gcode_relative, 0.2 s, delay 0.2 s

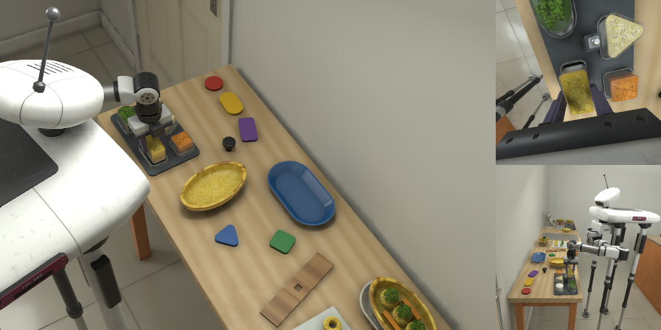R 500 188 62, 0 0 -100, 98 -18 0, 43. Base. Camera -113 -763 1418, 45 42 -79, 73 -69 5

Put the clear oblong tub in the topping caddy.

G91 G1 X-0.2 Y0.6 Z-0.2 A0.0 B0.0 C0.5 S32.6
